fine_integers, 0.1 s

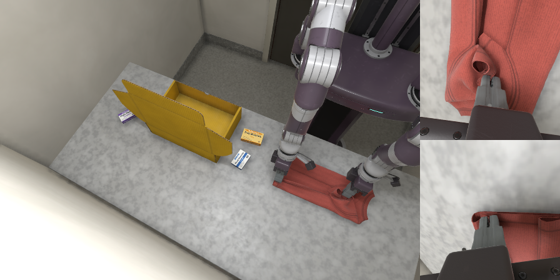R 422 -114 23, 41 8 -91, -91 0 -41, 2. L 366 124 29, 33 -7 -94, -94 -2 -33, 2. Base. Camera 761 -132 1047, -32 -26 -91, -47 88 -8
42151,-11414,2345,-19677,19413,-3402,233,36605,12410,2939,-20800,20540,-4294,243,0,0,0

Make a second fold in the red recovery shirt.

41914,-11454,2258,-19620,19358,-3431,1733,36397,12425,2926,-20796,20538,-4298,643,2,5,-2
